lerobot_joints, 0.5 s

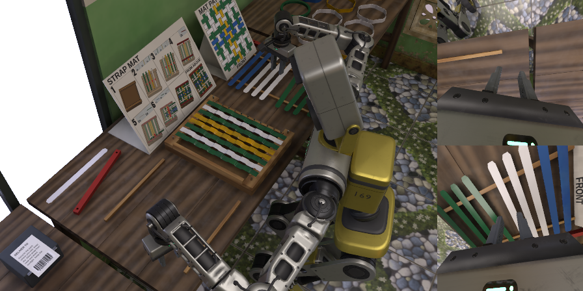R joints 91 96 -74 113 -83 106 -47, 306 -456 87, 0 0 -100, 90 -44 -1, 28. L joints 98 79 -80 103 96 -107 -12, 383 412 106, 0 -1 -100, 60 80 0, 36. Torso joints 237. Base. Camera 83 900 1206, 21 -62 -76, -95 -32 0
{"right_j1.pos": 91.5, "right_j2.pos": 96.2, "right_j3.pos": -74.4, "right_j4.pos": 112.7, "right_j5.pos": -83.1, "right_j6.pos": 105.9, "right_j7.pos": -46.6, "right_grip.pos": 26, "left_j1.pos": 98.2, "left_j2.pos": 78.7, "left_j3.pos": -79.5, "left_j4.pos": 102.5, "left_j5.pos": 96.1, "left_j6.pos": -107.4, "left_j7.pos": -11.8, "left_grip.pos": 32, "t1.pos": 236.6, "forward.pos": 0.0, "left.pos": 0.0, "turn_left.pos": 0.0}

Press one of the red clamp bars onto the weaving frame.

{"right_j1.pos": 94.3, "right_j2.pos": 99.6, "right_j3.pos": -77.4, "right_j4.pos": 105.6, "right_j5.pos": -86.2, "right_j6.pos": 106.4, "right_j7.pos": -35.9, "right_grip.pos": 26, "left_j1.pos": 102.3, "left_j2.pos": 78.7, "left_j3.pos": -84.0, "left_j4.pos": 102.4, "left_j5.pos": 96.8, "left_j6.pos": -106.8, "left_j7.pos": -11.9, "left_grip.pos": 32, "t1.pos": 235.5, "forward.pos": 0.0, "left.pos": 0.0, "turn_left.pos": 0.0}
